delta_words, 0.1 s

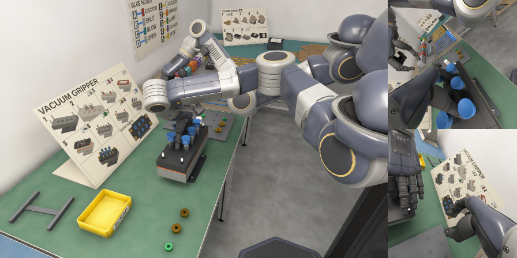R -74 417 846, 0 100 0, -93 0 -37, 32, tips 15 23 124, 24 70 125, 7 70 126, -10 40 66, -21 39 60. L -34 485 651, 3 100 2, -33 3 -94, 96, tips 17 7 125, 22 -88 125, 5 -153 102, -18 -145 97, -38 -123 85. Base. Camera 1411, 0 57 82, 100 0 0

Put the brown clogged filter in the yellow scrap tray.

R away 1 close 1t499501500i500500500m500500500r500500500l500500500 L right 1 away 2 tipaway 0t505503500i497506500m500501500r500500500l500500500
